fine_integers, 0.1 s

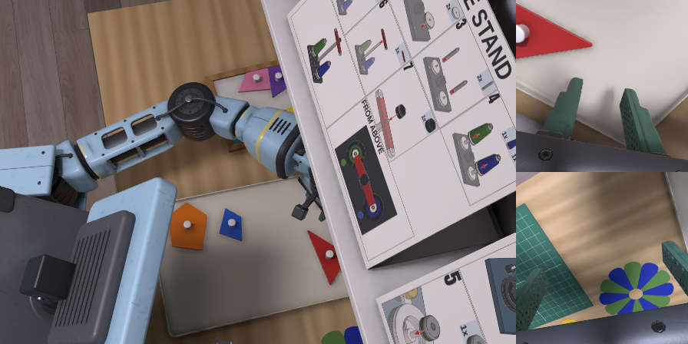R 461 -166 286, 0 0 -100, 0 100 0, 110. L 664 241 69, 0 0 -100, -57 82 0, 38. Base. Camera 453 -277 1399, 6 41 -91, 100 -1 6
46134,-16611,28625,2,31402,31,11000,66429,24142,6913,9341,-29971,-60,3761,0,0,0

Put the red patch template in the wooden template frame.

46134,-16610,28607,0,31404,38,11000,67943,19250,6870,5476,-30962,-21,3761,2,2,0
